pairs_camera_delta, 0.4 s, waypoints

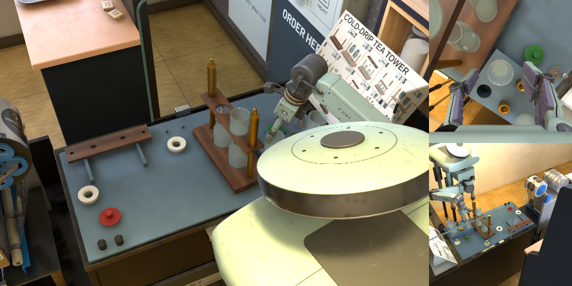R 176 -40 1351, -23 55 81, 52 -63 57, 78. Base. Camera 1111, 0 -67 -74

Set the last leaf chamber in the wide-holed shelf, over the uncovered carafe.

position x=+0 y=+20 z=+22 rotation rx=+0.0 ry=-0.2 rz=-0.1 | base forward=+0 left=+0 turn_left=+0.0
